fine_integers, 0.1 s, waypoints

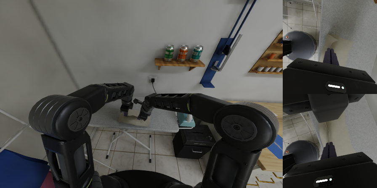R 480 54 965, 22 30 -93, 97 -14 18, 2. L 496 158 976, 7 14 -99, 99 -12 5, 2. Camera 57 7 1560, 76 6 -65, 8 -100 0
48008,5368,96548,-22499,-20038,-5626,189,49619,15804,97580,-22967,-20412,-2298,181

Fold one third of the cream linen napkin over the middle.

46743,5293,96640,-22879,-20424,-7299,13,48593,15713,97694,-23325,-20488,-3679,0
